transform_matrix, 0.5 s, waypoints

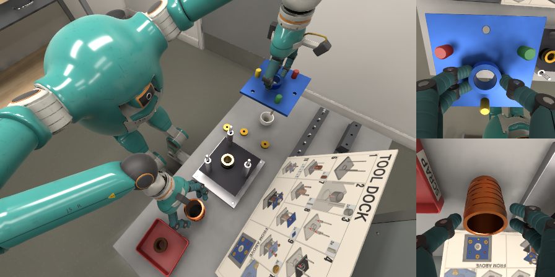R 524 -169 67, 40 7 -92, -17 99 1, 66, tips 0 -42 145, 12 40 146, -12 41 146. L 521 202 258, 0 0 -100, 0 -100 0, 34, tips 0 26 145, 12 -25 146, -12 -24 146. Base. Camera 626 -185 634, -32 34 -88, 79 61 -6
right matrix: -0.903 -0.168 0.395 0.524 -0.152 0.986 0.073 -0.169 -0.402 0.006 -0.916 0.067; gripper: 0.066; thumb: 0.000 -0.042 0.145; index: 0.012 0.040 0.146; middle: -0.012 0.041 0.146
left matrix: 1.000 -0.001 0.002 0.521 -0.001 -1.000 0.001 0.202 0.002 -0.001 -1.000 0.258; gripper: 0.034; thumb: 0.000 0.026 0.145; index: 0.012 -0.025 0.146; middle: -0.012 -0.024 0.146
base: 0.000 0.000 0.000

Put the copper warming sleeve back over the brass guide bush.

right matrix: -0.995 0.097 0.015 0.524 0.097 0.995 0.006 -0.166 -0.014 0.007 -1.000 0.068; index: 0.012 0.041 0.146
left matrix: 1.000 -0.001 0.004 0.520 -0.001 -1.000 0.001 0.201 0.004 -0.001 -1.000 0.259; gripper: 0.019; thumb: 0.000 -0.013 0.124; index: 0.012 0.007 0.132; middle: -0.012 0.005 0.134
